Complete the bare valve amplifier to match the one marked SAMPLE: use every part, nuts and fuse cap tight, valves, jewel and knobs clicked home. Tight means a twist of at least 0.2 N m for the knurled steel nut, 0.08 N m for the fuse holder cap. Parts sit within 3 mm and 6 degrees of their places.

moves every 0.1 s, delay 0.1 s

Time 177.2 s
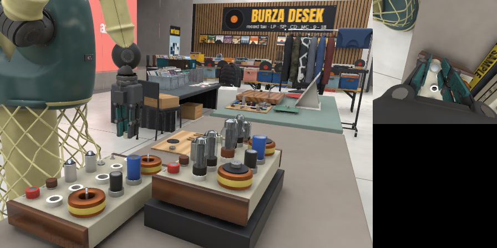C515 R455566472501600501593500464025e421393470

R484514485
R490515490
R493514494
R496511498
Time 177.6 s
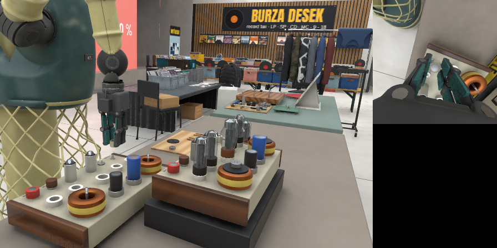C515 R448572466500600501593500464025e422396466

R499508500
R500504500
hold
R500500500
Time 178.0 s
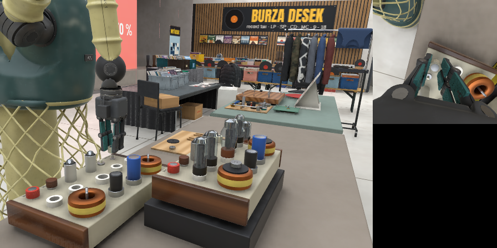C515 R447575465500600500593500464025e427399467

hold
hold
R500503501
R500505500
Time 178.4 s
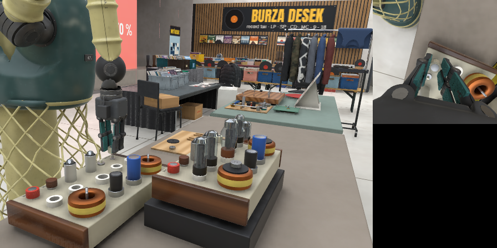C515 R447576465500600500593500464025e427399467

R500506500
R500506500
R499504501
hold
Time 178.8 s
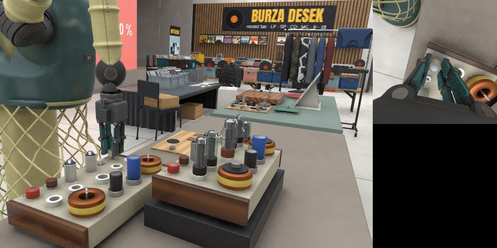C515 R447578465500600500593500464025e429401467

hold
R500500500
hold
hold
R500502501
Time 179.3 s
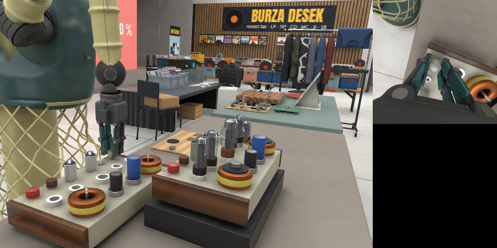C515 R447579465500600500593500464025e430402468

R500505501
R500506500
R500506500
R500505500
